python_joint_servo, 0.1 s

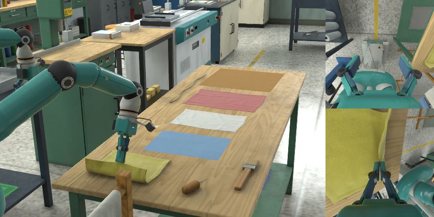R joints 32 39 71 -29 87 72, 392 -512 57, -46 2 -89, -88 5 46, 1. L joints -37 50 59 -16 83 40, 510 -75 192, 0 0 -100, 0 -100 0, 96. Torso joints 474. Camera -875 -1189 730, 87 36 -33, 37 -93 -3
right.servo_j([0.561, 0.679, 1.231, -0.509, 1.518, 1.253])
right.gripper.move(0.001)
left.servo_j([-0.641, 0.876, 1.034, -0.280, 1.451, 0.705])
left.gripper.move(0.096)
torso.move(0.474)

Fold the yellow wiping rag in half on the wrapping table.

right.servo_j([0.530, 0.743, 1.068, -0.477, 1.557, 1.231])
right.gripper.move(0.000)
left.servo_j([-0.641, 0.878, 1.031, -0.280, 1.453, 0.705])
